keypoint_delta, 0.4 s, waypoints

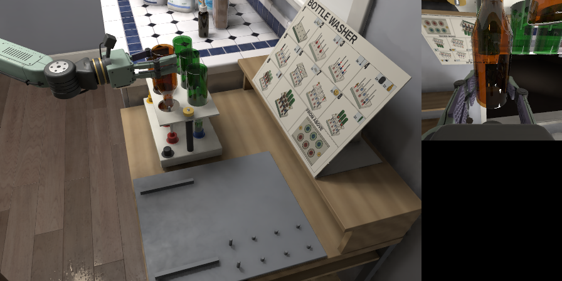R -109 459 758, 92 0 39, -39 1 92, 55. Base. Camera 1582, 0 70 71, 100 -1 0

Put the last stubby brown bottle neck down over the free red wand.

R499562501497499509504498492 B500500500
